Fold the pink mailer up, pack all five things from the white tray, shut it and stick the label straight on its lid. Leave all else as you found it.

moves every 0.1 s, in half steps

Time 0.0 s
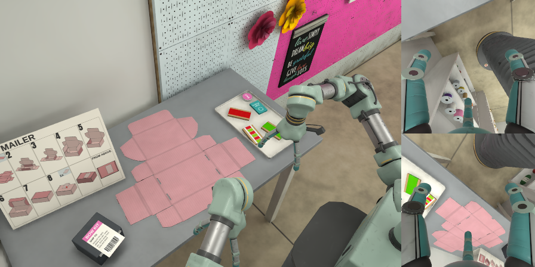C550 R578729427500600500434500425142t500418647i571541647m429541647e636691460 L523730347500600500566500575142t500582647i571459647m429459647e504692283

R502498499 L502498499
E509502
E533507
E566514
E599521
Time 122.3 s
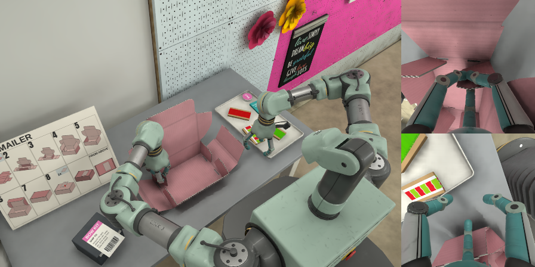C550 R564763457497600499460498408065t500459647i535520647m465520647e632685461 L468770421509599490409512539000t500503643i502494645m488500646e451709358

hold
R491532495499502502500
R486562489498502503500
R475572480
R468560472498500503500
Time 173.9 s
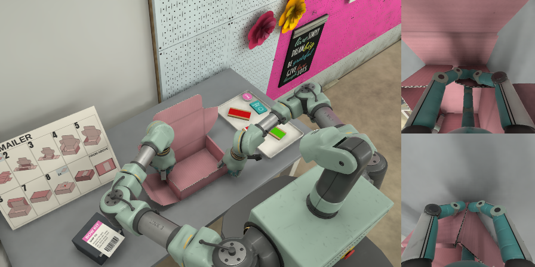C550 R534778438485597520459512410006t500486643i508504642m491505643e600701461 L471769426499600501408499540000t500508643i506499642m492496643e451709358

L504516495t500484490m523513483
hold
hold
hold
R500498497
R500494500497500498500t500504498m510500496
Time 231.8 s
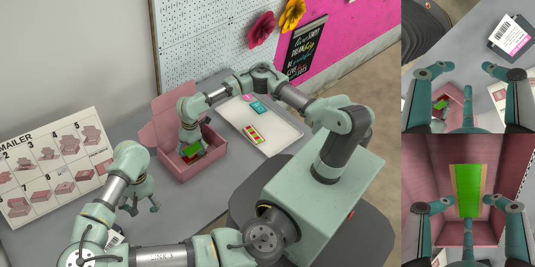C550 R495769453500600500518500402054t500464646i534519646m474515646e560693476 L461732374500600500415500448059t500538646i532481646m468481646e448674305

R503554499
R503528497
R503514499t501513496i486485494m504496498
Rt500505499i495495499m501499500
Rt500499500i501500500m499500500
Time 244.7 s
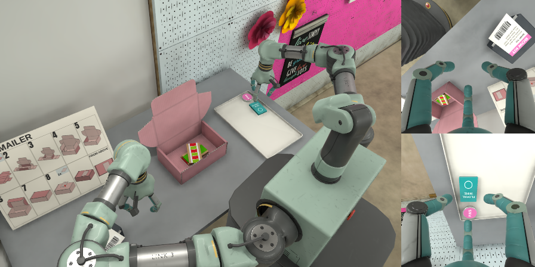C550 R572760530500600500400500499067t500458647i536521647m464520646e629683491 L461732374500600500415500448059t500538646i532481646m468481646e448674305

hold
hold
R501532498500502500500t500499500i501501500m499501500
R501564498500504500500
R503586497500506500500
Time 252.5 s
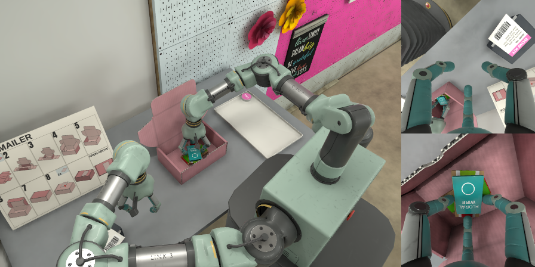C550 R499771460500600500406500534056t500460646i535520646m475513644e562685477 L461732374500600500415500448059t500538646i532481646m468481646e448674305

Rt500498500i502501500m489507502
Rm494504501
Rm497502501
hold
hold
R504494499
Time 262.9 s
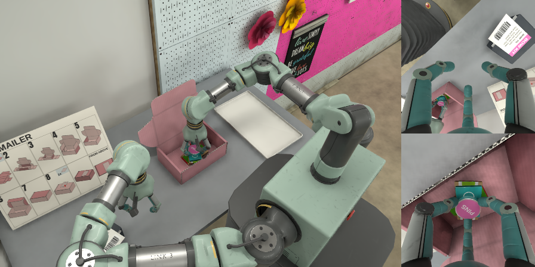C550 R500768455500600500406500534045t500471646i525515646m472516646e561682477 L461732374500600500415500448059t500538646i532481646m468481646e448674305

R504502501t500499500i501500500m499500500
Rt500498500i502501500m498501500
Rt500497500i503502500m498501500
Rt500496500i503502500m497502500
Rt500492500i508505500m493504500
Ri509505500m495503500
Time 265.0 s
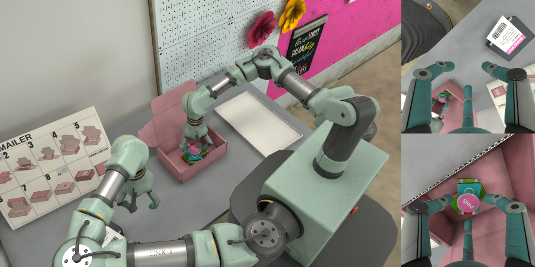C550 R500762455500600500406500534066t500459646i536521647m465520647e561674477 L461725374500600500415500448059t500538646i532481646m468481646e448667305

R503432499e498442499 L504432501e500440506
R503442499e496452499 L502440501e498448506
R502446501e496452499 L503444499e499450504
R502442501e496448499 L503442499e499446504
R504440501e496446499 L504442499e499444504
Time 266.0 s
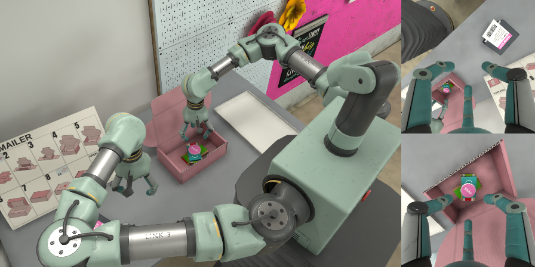C550 R500743455500600500406500534066t500459646i536521647m465521647e561655477 L461706374500600500415500448059t500538646i532481646m468481646e448648305

hold
hold
hold
E507500
E529502
E560505
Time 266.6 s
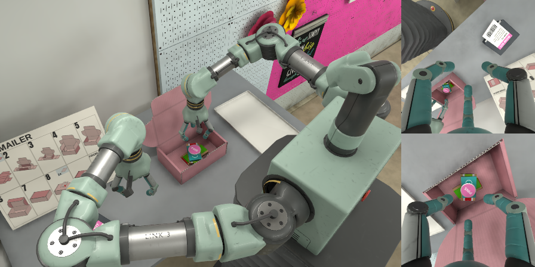C550 R500743455500600500406500534066t500459646i536521647m465521647e561655477 L461706374500600500415500448059t500538646i532481646m468481646e448648305

E586507
E594508
E579506
E549504
hold
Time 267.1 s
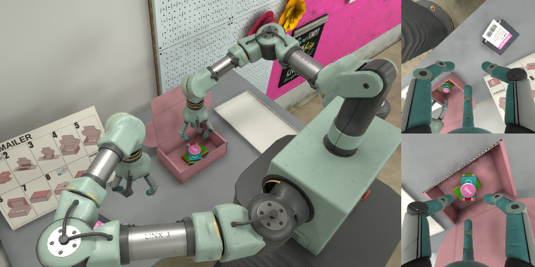C550 R500743455500600500406500534066t500459646i536521647m465521647e561655477 L461706374500600500415500448059t500538646i532481646m468481646e448648305

hold
hold
hold
hold
hold
R518486513499478499500i499499500m501499500 L505506531499506499500
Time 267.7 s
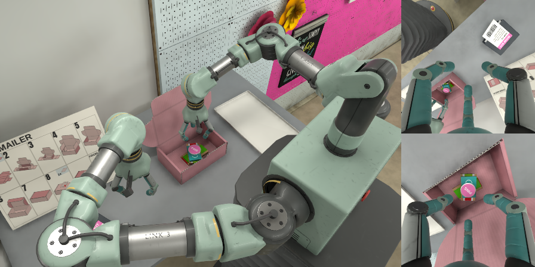C550 R500743455500600500406500534066t500459646i536521647m465520647e561655477 L461706374500600500415500448059t500538646i532481646m468481646e448648305

R536474529496452499500t500505499i493496498m507496498 L508516565497512497500
R562462552494420497500t500503500i497498500m502498500 L511532609496520496500
R580456570492396497500t500506499i493496498m507496498 L516542640494526494500
R588446582490380498500t500499501i501500501m499500501 L520548662494530494500
R591440582490372498500t500499501m498501501 L522548669494532494500
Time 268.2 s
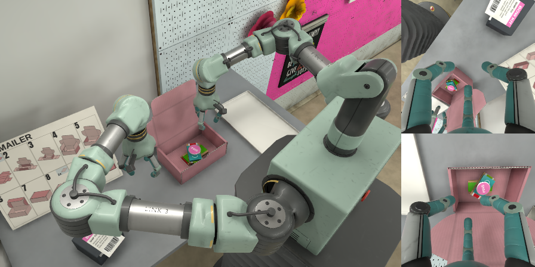C550 R512735467502600496403501475055t500463646i530517646m470517646e575655484 L462713397504600496408502461059t500538646i532481646m468481646e446651327

R589438580489370500500m497502501 L520548673494534494500
R584442580489370500500 L513544671496532493500
R564448594487380501500 L494538663497528494500
R539452612489392503500 L470530649499522496500
R508462615490420501500 L446518625
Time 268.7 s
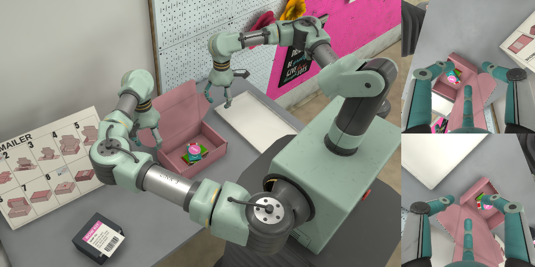C550 R525725486506599492452496412059t500462647i532518647m468519647e591656490 L461721430507599491402505479059t500538646i532481646m468481646e454659361

R482474607494450500500 L434506601500508500500
R462482596497474500500 L428496578
R456488579 L434494558
R461490563 L444492543
R470492546 L459492529
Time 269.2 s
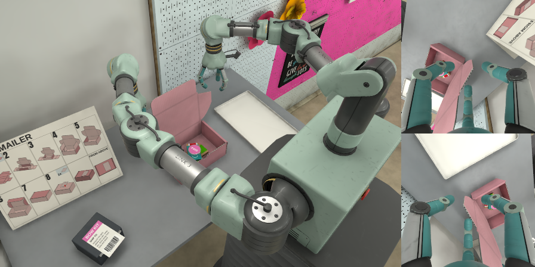C550 R519722503508599490467493406059t500462647i532518647m468519647e583657488 L450722445508599491402506482059t500538646i532481646m468481646e468661382

L476492515501500501500
R491494511
hold
L502496490
hold
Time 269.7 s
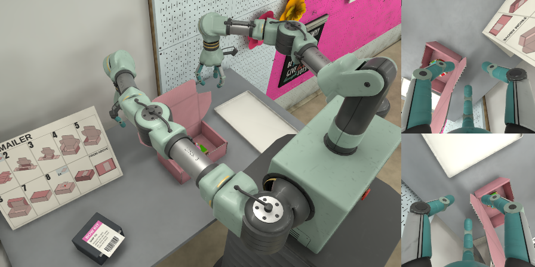C550 R517722506507599491467494406059t500462647i532518647m468519647e579658486 L446721448507599491402505482059t500538646i532481646m468481646e476660390

hold
hold
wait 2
R502496493
hold
hold
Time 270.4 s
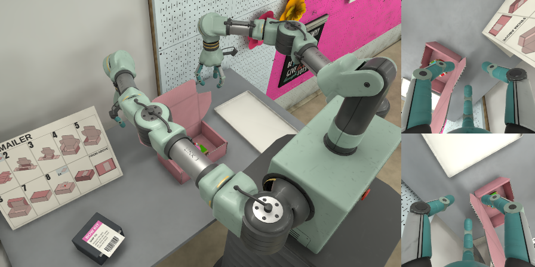C550 R516722506507599491467494406059t500462647i532518647m468519647e579658486 L446721448507599491402505482059t500538646i532481646m468481646e476660390

hold
R493528487t500502500i498499500m502499500 L516534493t500499500i499501500m501501500
R488560479499500499500t500504499i496498499m504498499 L524568496499500499500t500498500i497502500m503502500
R482580473t500510498i488494497m511493497 L530588496t500490498i488507497m513507497
R482580473499500499500t500503499i497498499m503498499 L528582498t500498500i497502500m503501500e567546549
R486556477t500500501i501501501m499500501 L523558495t500490497i488507496m512507496e559532543
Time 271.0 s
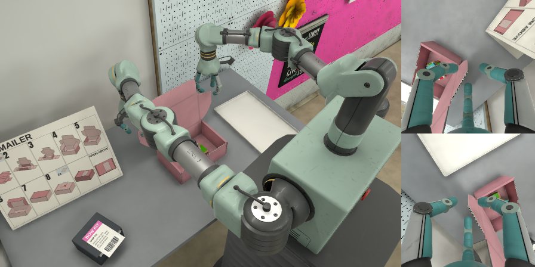C550 R514732503508599490467493406043t500469646i525514645m475514645e575664484 L449733449508599490402506482043t500531645i525486645m475486645e480667393

R493530484t500497501 Lt500502501i504497501m495497501e549518530
Ri503502501 L513510487500500500500
Rt500503500i498499500m502499500 Lt500501502i501499502m499499502
Rt500505500i496497500m504498500 Lt500497501i498501501m502501501
Rt500505500
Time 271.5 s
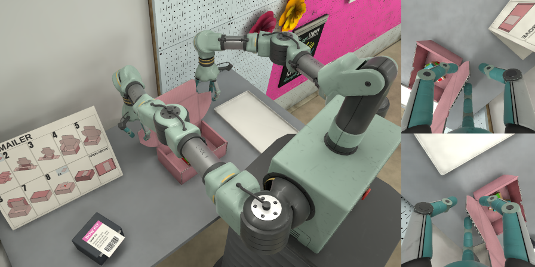C550 R513736502508599490467493406046t500469647i527516647m473516647e574666484 L450737449508599490402506482043t500531647i525485646m475485646e486668397

Rt500505500i496498500m504498500 Lt500495500i497502500m504502500
Rt500505500i496498500m504498500 Lt500495500i496502500m504502500
Rt500505500i496498500m504498500 Lt500495500i496502500m504502500
Rt500505500i496498500m504498500 Lt500495500i497502500m504502500
R501496496t500505500i496498500m504498500 Lt500495500i496503500m504503500
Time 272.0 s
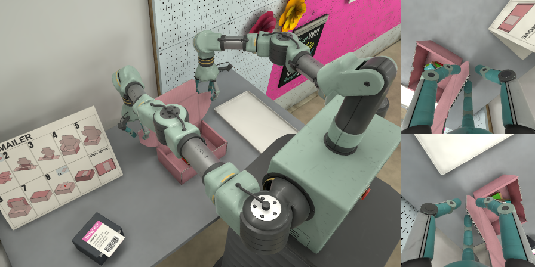C550 R513737502508599490467493406033t500477647i521512647m478513647e574666484 L450737449508599490402506482031t500523647i520488646m480488646e486668397

Rt500505500i496498500m504497500 Lt500495500m504503500
Rt500505500i496498500m504497500 Lt500495500i496502500m504503500
Rt500505500i496497500m504497500 Lt500495500i496502500m504502500
Rt500505500i496497500m504498500 Lt500495500i496502500m504502500
Rt500505500i496497500m505498500 Lt500495500i496502500m504502500
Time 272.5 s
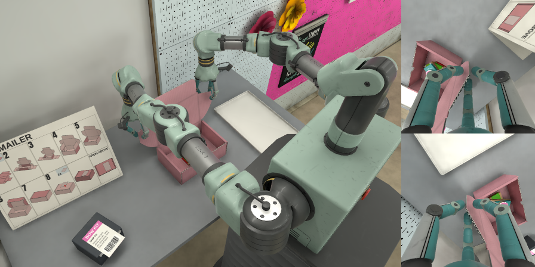C550 R513736502508599490467493406019t500485647i516509647m484509647e574666484 L450737449508599490402506482017t500515647i515491646m485491647e486668397

Rt500505500i495498500m505498500 Lt500495500i496503500m504502500
Rt500505500i495498500m505497500 Lt500495500i496503500m504503500
Rt500505500i495498500m505497500 Lt500495500i496503500m504503500
Rt500505500i495497500m505497500 Lt500495500i500500499m504503500
Rt500500499i497498500m505497500 Lt500495500i501499500m505502500
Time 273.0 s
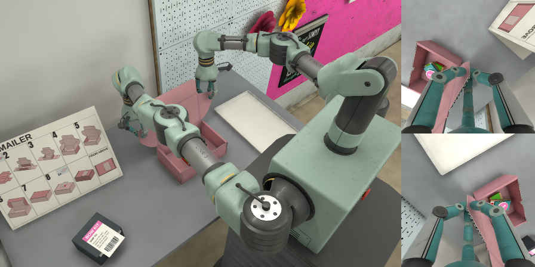C550 R513736502508599490467493406005t500491647i510506647m491505647e574666484 L450737449508599490402506482005t500508647i511493647m491495647e486668397

Rt500499499i500499499m505497499 Lm505502500
Rt500505497i494496496m505497497 Lt500498499i499501500m502501499
Rt500514493i483490489m514493490 Lt500492495i489507494m510506493
Rt500521488i474485481m522488482 Lt500484489i479512486m520512484
Rt500522487i472484478m526486478 Lt500481488i477514484m522514482
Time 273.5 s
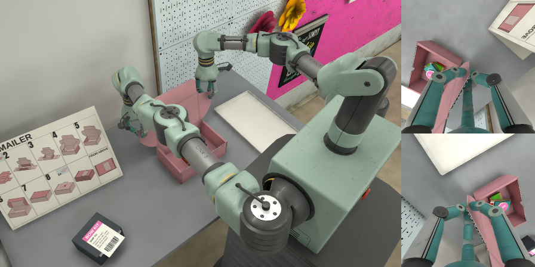C550 R513737502508599490467493406000t500494645i509505646m494503646e574666484 L450737449508599490402506482000t500505646i510494645m495496646e486668397

Rm525486479 Lt500485491i482510488m518511487
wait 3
Rt500520487
R500496494
hold
hold
R503494492501506501500 L507496487503494500500e455508468
R506494489501512504500 L512496483506488500500e419514437
R509494486501518504500 L514494478506482500500t500484490i481511487m519512486e412516424
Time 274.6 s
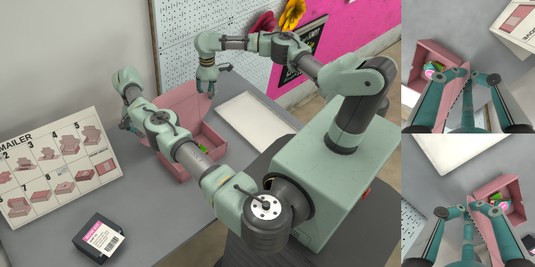C550 R513737501507599490463493407000t500495645i509505646m495503646e575666484 L450738449508599491403506478000t500505646i510494645m495496646e480669393

R509494483500520506500 L516494476508480500500t500486491i482510488m517511487
R510494485501522507500 L519494479508480500500
R512494486501522507500 L519494482508480500500
R513494487501522507500 L519496485506478500500
R512494486501522507500i472484478 L516496485506478500500
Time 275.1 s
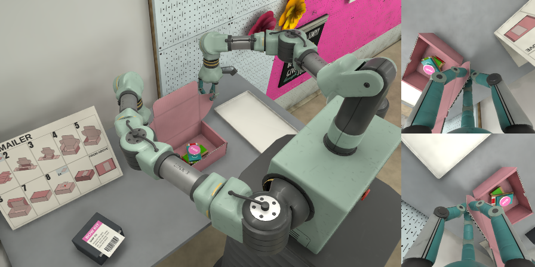C550 R515736499501600490451492413000t500495645i509505646m495504645e582666487 L453737446508600497407507465000t500505646i510495645m495496645e467671379

R513494482501530510500e535492510 L519498482510470499500t500484490i481510487m518512486
R516496471501550518500 L527496476520452497500t500482489i479512485m521513484
R519496459502568525500 L537496469527432496500t500480487i476513482m523514481
R522498448504584535500 L550498465537416498500t500479486i475513481m524515479
R522500439507592541500 L560498467542408498500
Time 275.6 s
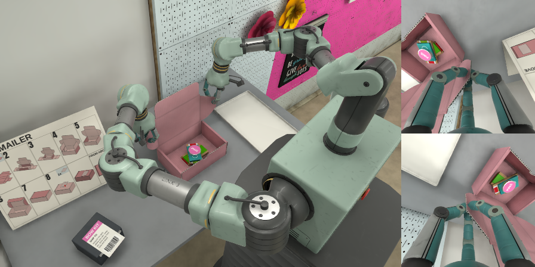C550 R518736494484599496423485438000t500494645i510504646m495503645e595664490 L458737442505599515427514433000t500505646i510496645m495496645e457672364

R518502435509594544500 L564500474545408501500m524515480
R511504434509590544500 L562502481547412502500
R504508435512584544500e534540498 L561504488544416505500e492542455
R497510436515582541500e510572490 L559504495544420508500e510576473
R491510439518580541500e489604480 L561506499545420512500i476513482e531614492
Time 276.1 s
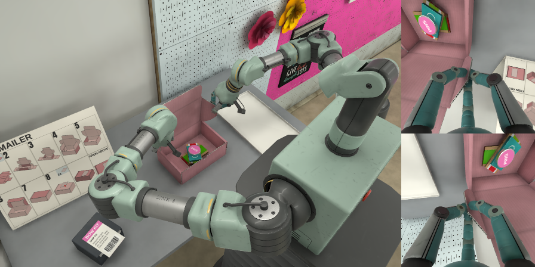C550 R520738483463590521407465488000t500495645i510504646m495503645e607669491 L469738439484590540473535410000t500505646i509495645m495497645e453678350

R488512442523580544500e466622471 L558508502549420516500e551630509
R487514446529578547500e445622461 L555510505551422521500e563630525
R488516448532574547500e431622452 L552514505553426523500
R488518450533568549500e429622441 L549516502552432525500
R494522456533552546500e446616438 L544522496551448526500
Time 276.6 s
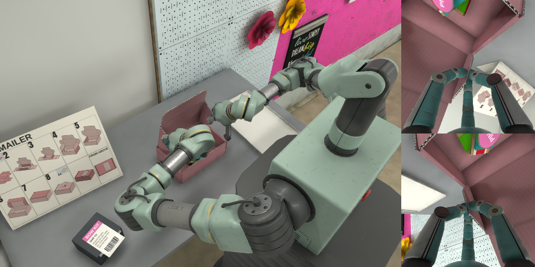C550 R517741474459572556424439522000t500495645i509504646m495503645e598691485 L477742440450571550510562422000t500505646i509495645m495496646e464702353

R502524462535534542500e470602443 L535526491545466526500
R509526469535518536500e492582452 L529528483541482527500
R514528475534508532500e503566460 L524530479535492527500
R516530476532502527500e508552468 L520532478532500527500
R517532478532498524500 L519534479529504527500
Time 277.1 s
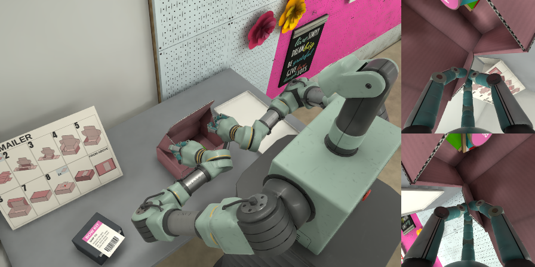C550 R519746469452547574443419514000t500495645i509504646m495503645e596707475 L482747437434547559505581441000t500504645i509495645m495496646e473715351

R517532480532494522500 L513534479525508529500
R514530483529492519500 L510530479524508527500
R510520487521492513500 L506520483517508520500
R506510492 L504510490
R503502494506498503500 Lt500482489i479513485m522513483
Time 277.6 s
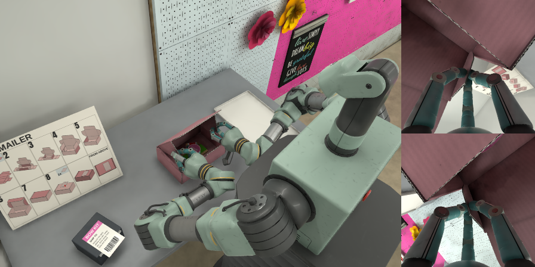C550 R521750467445531578451413499000t500495645i509504646m495503645e598713472 L483751435432530567491587452000t500504645i509495645m495496646e475719347

Lt500485491i482511488m519512486
Lt500483489i480512485m521513483
Lt500484490i481511487m520512485
Rt500515491i478488485m519489486 Lt500486492i483510489m517511487
Rt500505497i492496496m507496496
Rt500499500i501500500m499500500
Rt500498500i502501500m498501500
Rt500497499i502501499m498502499
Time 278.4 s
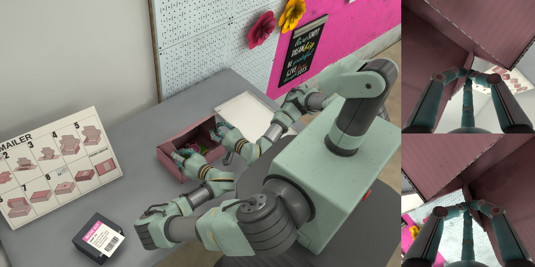C550 R521751467445530578451413499004t500492646i512505647m492504646e598713471 L483751435432530567491587452000t500505646i510495645m494496646e475719347

Rt500497499i503502499m497502499
Rt500486500i509506499m489507500
Rt500482500i509506500m485509500
Rt500482501m485510501 Lt500484490i481511487m519512485
Rt500488501m492505501 Lt500482489i479512485m521513483
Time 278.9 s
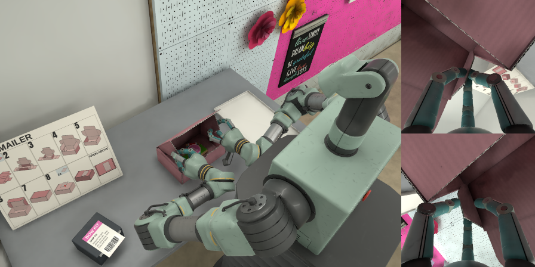C550 R521751467445530578451413499036t500472646i521511646m476513646e598713471 L483751435432530567491587452000t500505646i510495645m495496646e475719347

R503496497500498500500t500497501i502502501m496504501 Lt500480487i477514482m523514480
R513490496500490494500t500503500 Lt500480486i476514481m524515479
R527480490502482487500t500500501i505503500m496504500
R551458475497478477500t500499500e533454537
R571434467495478469500t500496500i505503500m498502500e545450540 Lt500485491i482511488m518512486
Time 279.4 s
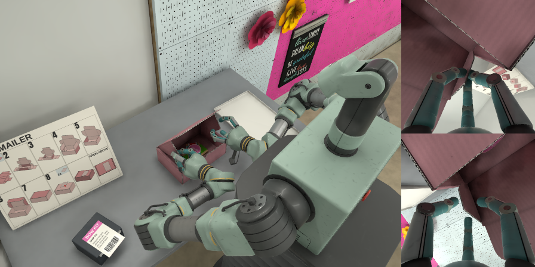C550 R525747465441535573445417495045t500470647i525514647m472517647e601710475 L483751435432530567491587452000t500504645i509494645m495496646e475719347

R570410483485478453500t500489500i511506500m493504500e552432547 Lt500486492i483510489m517511487
R555394508480478442500t500487500i512507500m491505500e552414553
R532408519481482449500e536418546 Lt500484490i480512486m520513484
R517440512 Lt500482488i478513484m522514482
Lt500484490i480512486m520513484
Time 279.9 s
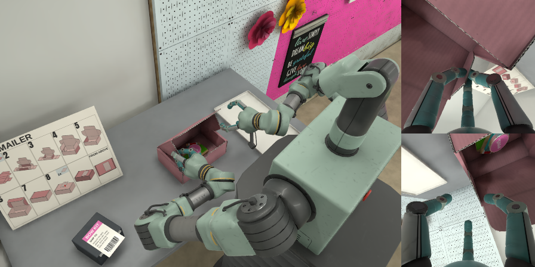C550 R534733466447559561423436495070t500457647i537521647m463522647e609696483 L483751435432530567491587452000t500504646i510494645m495496646e475719347

R503488500497498494500 Lt500486491i483510488m517511487
Lt500484490i480512486m520513484
Lt500482488i478513484m522514482
Lt500480486i476514481m524515479
hold
Lt500480487
hold
R501498499
Lt500486492i483510489m517511487
hold
Lt500485491i482511488m518512486
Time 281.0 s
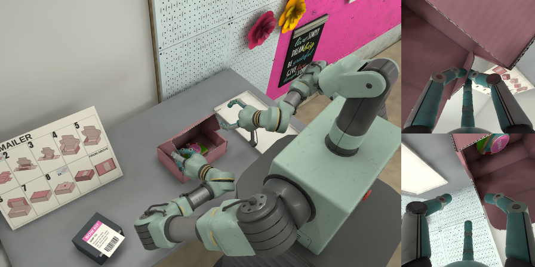C550 R534732466448560560422437495070t500457647i538521647m463522647e610695484 L483751435432530567491587452000t500504645i509494645m495496645e475719347

Lt500483489i479512485m521513483
Lt500481487i477514482m523515480
Lt500480486i476514481m524515479
R501494504497498497500t500505500i496498500m504497500
R507482535483494491500t500512500i489494500m510494500e545450518 Lt500480487
R512468567469488483500t500509500i493496500m507496500e589416528 Lt500483489i479512485m521514483
R510444582462482470500t500504499i494497499m506497499e587388532 L501498499t500487492i483510489m517511487
R505418576462476456500t500495500i503502500m497502500 Lt500484490i480512486m519513485
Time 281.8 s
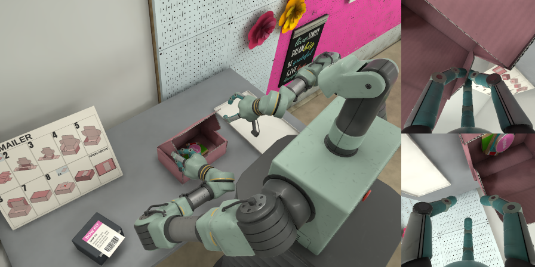C550 R536730474451572550417444499052t500466647i530517647m470517647e620685488 L483751434432530567491587452000t500504645i509494645m495495645e475719347

R488398551467470446500t500493500i505503500m495503500 Lt500481488i477514483m523515481
R466388511470466437500t500491500i508504500m492504500 Lt500483489i479512485m521513483
R441392468471464439500i506503500m494503500 Lt500482488i477513483m522514481
R415416430477468450500 Lt500483489i478513485m522514483
R395448407484476463500t500499500 Lt500481487i476514482m524515480
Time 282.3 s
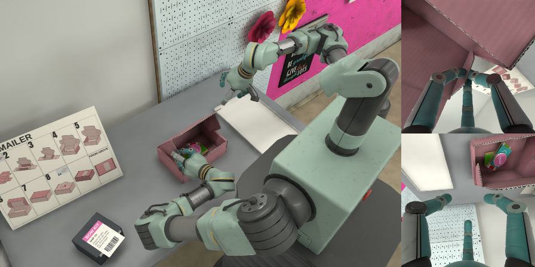C550 R529711476475593525403478487070t500456646i537521646m463521646e606660492 L483751435432529567491587452000t500504645i509494645m495495645e475719347

R381478401492482477500 Lt500480487
R378496404496488487500
R385504411499490493500
R405504422499492496500e379506453 Li476515481
R438502448e423510466
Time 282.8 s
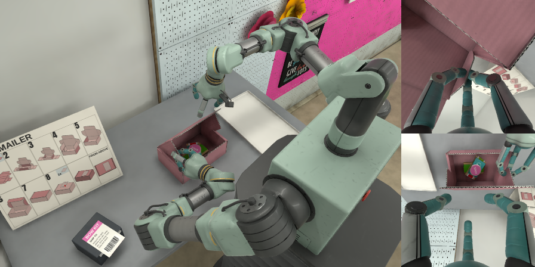C550 R506710458484597519403488479071t500456646i537521646m463521646e575654485 L483751434432530567491587452000t500504645i509494645m495495645e475719347

R469500471
hold
hold
hold
hold
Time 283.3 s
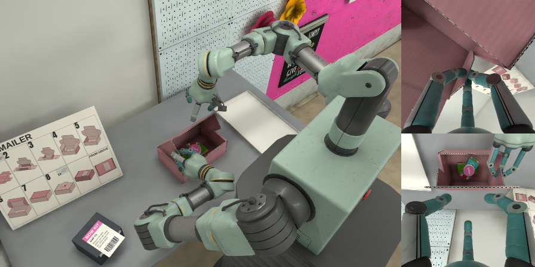C550 R502710455484597519403488478071t500456646i537521646m463521646e570655482 L483751434432529567491587452000t500504645i509494645m495495645e475719347

R501502499
R500520503496498499500
R500540506493496496500
R501550504490498493500
R503548500492498491500
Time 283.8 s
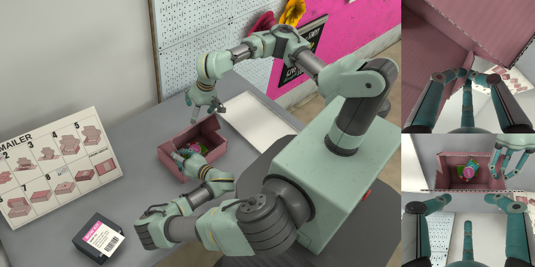C550 R502715455485598516403489477071t500456646i537521646m463521646e571659483 L483751434432530567491587452000t500504645i509494645m495495645e475719347

R509542489489500489500
R516538479486500486500
R520540475485500487500 Lt500486491i482511488m518512486
R522542476487500490500 Lt500486492i483510489m517511488
R516534482i503500501
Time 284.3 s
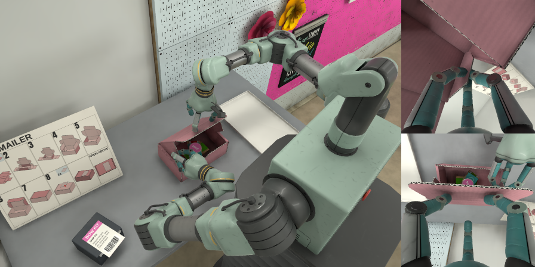C550 R504722453493599508403495477069t500456646i535522646m463521646e570664482 L483752434432530567491587452000t500505646i510495645m495496645e475719347

R510520490496500496500i504500501 Lt500485491
hold
Ri505500501
hold
Ri505501501
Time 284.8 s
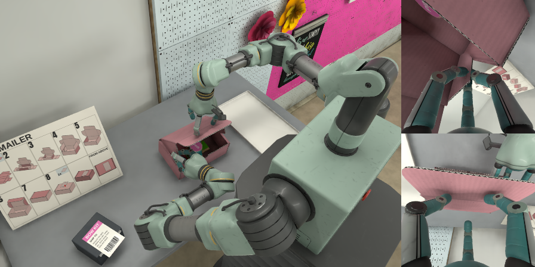C550 R505726451495600505403496478070t500456646i536521646m463521646e570666482 L483752434432529567491587452000t500506646i511497645m495496645e475719347

Lt500482489i479509486m519512485
R500492503504500501500i505501502 Lt500480487i477511484m521513482
R494482508 Lt500479486i474512482m524515480
R490474513507500504500
R488470514510500507500i504502501 Lt500484490i481508488m517511487
